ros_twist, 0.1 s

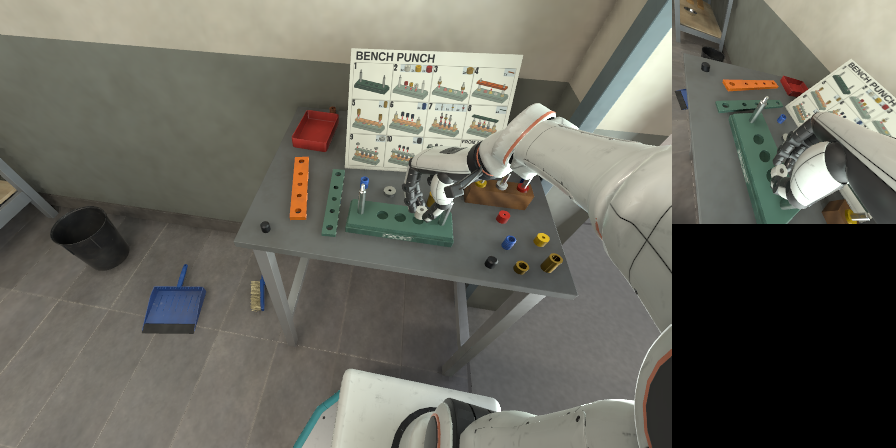R 514 70 71, 0 -1 -100, 77 64 -1, 15, tips 22 46 176, 34 82 178, 9 83 177, -15 61 80, -31 60 72. Base. Camera 16 171 597, 62 12 -78, 19 -98 0

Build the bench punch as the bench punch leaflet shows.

twist: {linear: {x: -0.004, y: -0.002, z: -0.022}, angular: {x: 0.00, y: 0.00, z: 0.00}}
gripper: {position: 0.000}
thumb: {thumb_x: 0.000, thumb_y: 0.000, thumb_z: 0.000}
index: {index_x: 0.000, index_y: 0.000, index_z: 0.000}
middle: {middle_x: 0.000, middle_y: 0.000, middle_z: 0.000}
ring: {ring_x: 0.000, ring_y: 0.000, ring_z: 0.000}
little: {little_x: 0.000, little_y: 0.000, little_z: 0.000}
cmd_vel: {linear: {x: 0.000, y: 0.000}, angular: {z: 0.00}}
